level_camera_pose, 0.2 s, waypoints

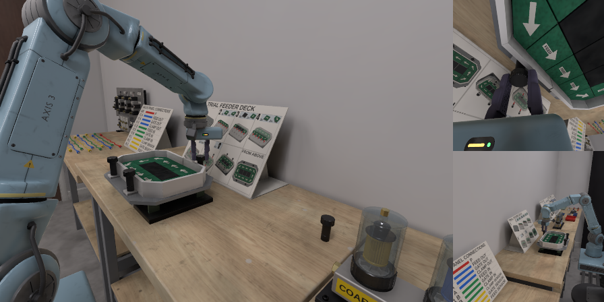R -88 197 679, -1 100 0, -97 -1 -23, 26. Base. Camera 315, 1 26 97, 100 -2 0
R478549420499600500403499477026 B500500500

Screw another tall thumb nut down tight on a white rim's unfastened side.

R478549421499600499403499525000
